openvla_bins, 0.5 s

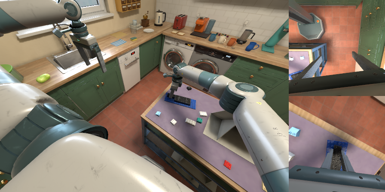R 227 -9 814, 0 63 78, 34 -73 59, 30. L -288 -175 570, 0 63 77, -86 -39 32, 128. Base. Camera 1536, 0 -63 -78

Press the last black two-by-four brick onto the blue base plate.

129 132 130 128 128 128 2 128 128 128 128 128 128 255 128 128 128
